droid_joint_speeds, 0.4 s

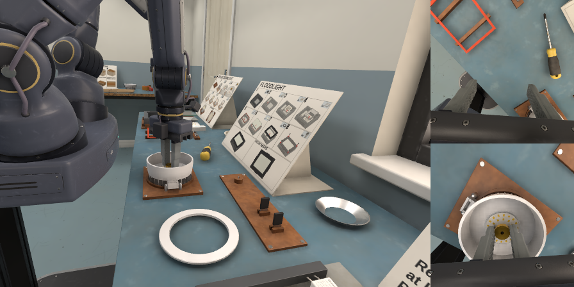R joints -22 45 5 127 -53 27 37, 317 -62 48, 0 0 -100, 63 -77 0, 23. L joints -25 8 -19 126 -23 51 68, 331 210 196, 0 0 -100, 73 -68 0, 80. Torso joints 530. Base. Camera 263 -646 293, 27 91 -31, 96 -27 6

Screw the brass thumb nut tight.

[-0.39, 0.01, -0.45, 0.00, 0.58, -0.22, 1.58, 1.00, 0.00, 0.00, 0.00, 0.00, 0.00, 0.00, 0.00, 0.28, 0.000, 0.000, 0.000, 0.000]
